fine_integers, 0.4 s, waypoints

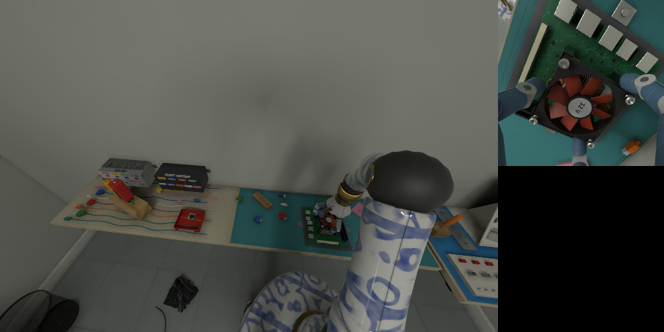R 481 13 70, -1 0 -100, 95 32 -1, 90, tips 0 -51 146, 49 26 147, -47 25 147. Base. Head 25 45. Camera 14 186 754, 64 30 -71, 42 -91 0
48097,1337,6969,-18244,-25501,57,9039,0,-5116,14644,4931,2598,14699,-4660,2459,14659,0,0,0,4378,7868

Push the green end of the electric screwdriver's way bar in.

48085,1318,6987,-18244,-25498,67,11326,0,-6416,14644,5629,3208,14716,-5660,3159,14659,-3,-7,0,4376,7868
